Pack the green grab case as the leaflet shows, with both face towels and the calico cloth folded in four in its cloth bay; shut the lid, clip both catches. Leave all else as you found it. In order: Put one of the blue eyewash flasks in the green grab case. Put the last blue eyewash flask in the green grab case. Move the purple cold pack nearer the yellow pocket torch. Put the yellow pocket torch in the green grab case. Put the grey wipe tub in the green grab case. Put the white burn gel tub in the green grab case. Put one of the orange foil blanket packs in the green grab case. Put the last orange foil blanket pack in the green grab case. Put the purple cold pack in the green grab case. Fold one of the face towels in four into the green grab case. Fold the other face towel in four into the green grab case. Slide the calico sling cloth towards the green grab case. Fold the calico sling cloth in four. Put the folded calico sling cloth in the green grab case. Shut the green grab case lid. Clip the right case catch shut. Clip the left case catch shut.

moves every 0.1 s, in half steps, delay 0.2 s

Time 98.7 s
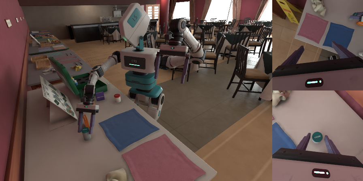C528 R417662416489584446402500520064e418606527 L540580422486595473412500548128e595564476

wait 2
R500500500500500500495
hold
R500500500500500500495
hold
R500500500500500500495
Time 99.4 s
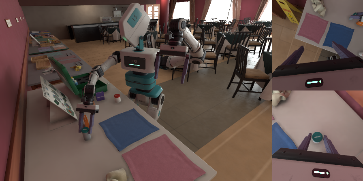C528 R417662416489584446402500520055e418606527 L540580422486595473412500548128e595564476

hold
R500500500500500500495
hold
R500500500500500500495
hold
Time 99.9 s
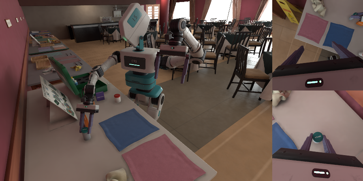C528 R417662416489584446402500520043e418606527 L540580422486595473412500548128e595564476

hold
R501476506
R503450512
R502424516500502498500e473460508
R502412526502502498500
R500414545503504497500
R496432566505508497500
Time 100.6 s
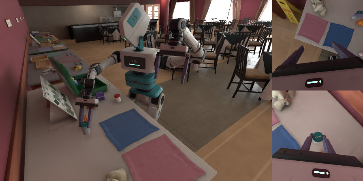C528 R417649418489583446402500521043e414601529 L540580422486595473412500548128e595564476

R492456584509512496500
R489480597511514495500
R486494604511516495500
R487500605511516495500e448500553
R487500605513518495500e454494551
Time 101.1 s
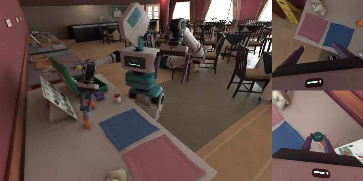C528 R415636440486587452405501530043e400595538 L540580422485595473412500548128e595564476

R487500605513518495500
R485502606513516495500
R485498606511518493500
R481500607511518493500
R478500603511518495500
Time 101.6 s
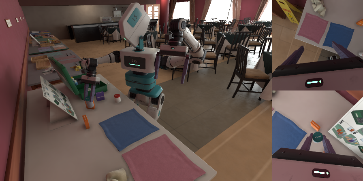C528 R412635468483591463411502545043e387595554 L540580422485595473412500548128e595564476

R474502602511518495500
R469500601509520496500
R465500600509520496500e474496576
R463500599507520494500e478490585
R458502596507520494500
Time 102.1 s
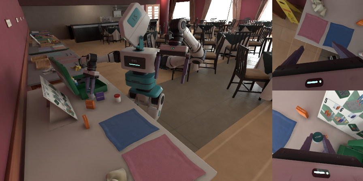C528 R405635496481594472420501560043e378596571 L540580422485595473412500548128e595564476

R454502594507520496500
R451502591505520497500
R448500590503520497500
R446500590503520497500
R446500590503522497500
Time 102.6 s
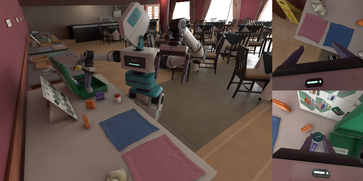C528 R392635522480596480433502574043e374595596 L540580422486595473412500548128e595564476

R446500588503522497500
R446500588503520497500
R446500588503520497500
R448500588503520497500
R448500588502522500500e542494579
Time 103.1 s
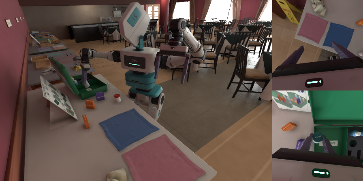C528 R378635547480597486449501586043e380592625 L540580422485595473412500548128e595564476

R448500588502522502500e547494571
R446498590501522504500e552488566
R449498591501522506500e552492560
R448498590501522506500e554492558
R448500590500522508500e554494549
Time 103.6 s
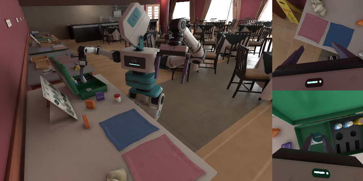C528 R363635571477597492467500594043e393589646 L540580422485595473412500548128e595564476

R449500591500522510500
R449498591499522513500
R449498591499522515500
R451498591499522515500
R451498591499522515500e547504526
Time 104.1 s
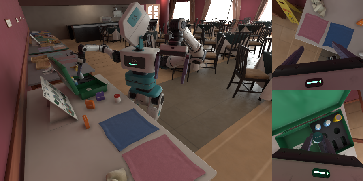C528 R349635596467594496488499599043e409587660 L540580422485595473412500548128e595564476

R449498591499524515500e540510522
R450506587499522515500
R454518580502520516500
R465540555502514516500
R476558528502506516500
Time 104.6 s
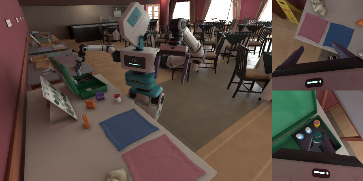C528 R336636621455589504509500600043e421588667 L540580422486595473412500548128e595563476

R486554509501502512500
R494538501500500508500
R498518498501500504500
hold
hold
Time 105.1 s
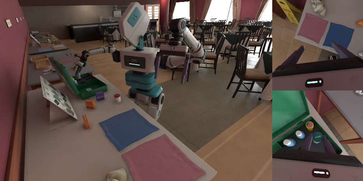C528 R331648627446584507513500599043e426591669 L540580422486595473412500548128e595564476

hold
R502502500
R502508498e498508498
R500510498
R500510498
R500510500
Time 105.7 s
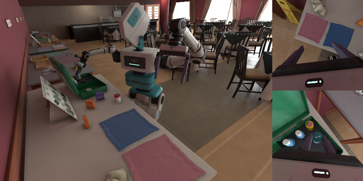C528 R331649627446584507513500599043e426591669 L540580422486595473412500548128e595564476

R500512500
R502512500
R502512500
R500510500
R500510500
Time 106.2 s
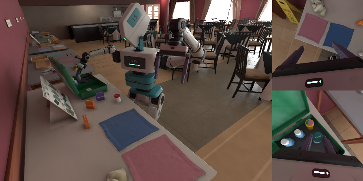C528 R331652627446584507513500599043e426592669 L540580422486595473412500548128e595564476

R500510500
R500510500
R500510500
R500512500
R500512500
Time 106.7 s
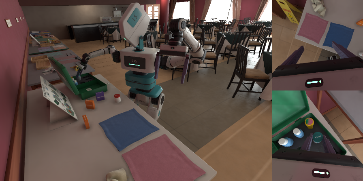C528 R331655627446584507513500599043e426592669 L540580422486595473412500548128e595564476

R500510500
R500510500
R500512500
R500512500
R500510500
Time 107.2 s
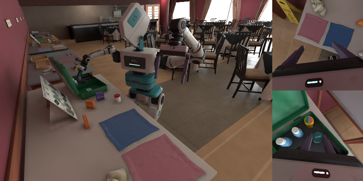C528 R331659627446584507513500599043e426593669 L540580422486595473412500548128e595564476

R500510500
R500508500
hold
hold
R500502500500500500500
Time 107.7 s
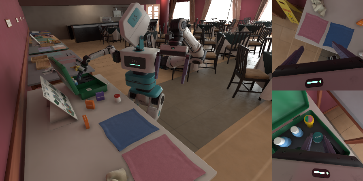C528 R331660627445583507513500599043e425593669 L540580422485595473412500548128e595564476

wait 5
R500502500500500500510
hold
hold
hold
hold
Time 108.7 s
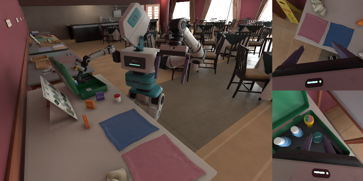C528 R331660627445583508513500599044e425593669 L540580422486595473412500548128e595564476

hold
R504480499
R508456498
R514436497
R521426491500498498503
R535438472500494490500e500486500
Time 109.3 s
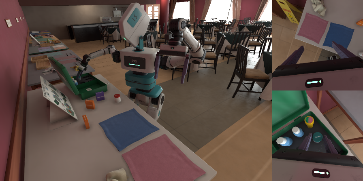C528 R332656626445583508513500599053e426592669 L540580422486595473412500548128e595564476

R550458448500490484505e482490492
R560480429501486479500e471490488
R568496421501484475507e464492486
R570502419500482473500e454494480
R570506421500482473500
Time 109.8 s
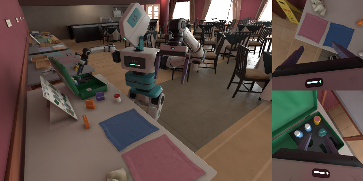C528 R343642616454589504506499600058e425588668 L540580422486595473412500548128e595564476

R570504419501484475500
R570502421501486477505
R569502423501486479500
R569502423500486480500e439512456
R571502423500486482500
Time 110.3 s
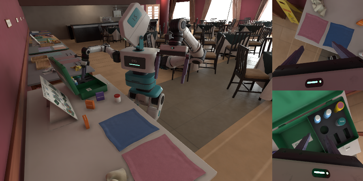C528 R362642594475597499491498600065e412586662 L540580422486595473412500548128e595564476

R569500425501488485503
R570500427501490487500
R570500427501490487500
R570502427502490489500
R572502427502490491503
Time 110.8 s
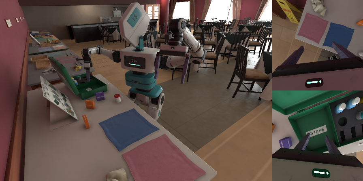C528 R381642573490599499479499598068e395588648 L540580422486595473412500548128e595564476

R572500427502490491500
R570500427500490492500
R570500427500490492500
R572500430502492491503
R575502434501492494500e481510389
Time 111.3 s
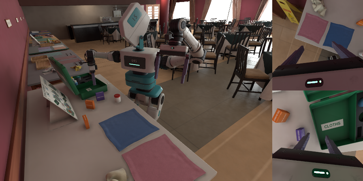C528 R400643553498600500469499595071e379593622 L540580422486595473412500548128e595564476

R578504437499492496500
R582506445499492496500
R586508452499494496500
R591510459498496498500e513494403
R593512467498496500500e525480400
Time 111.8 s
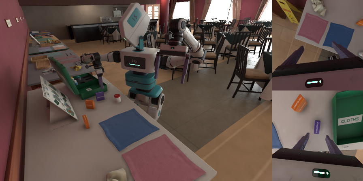C528 R421643535502600502462499593074e375597591 L540580422486595473412500548128e595564476

R594512473498496502500e529486401
R591512475497496503500
R572512482
R550506487
R525504492
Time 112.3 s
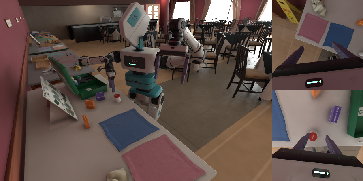C528 R447647526500600501459499591074e382595562 L540580422486595473412500548128e595564476

hold
R500500500
hold
R500502500
R500512500
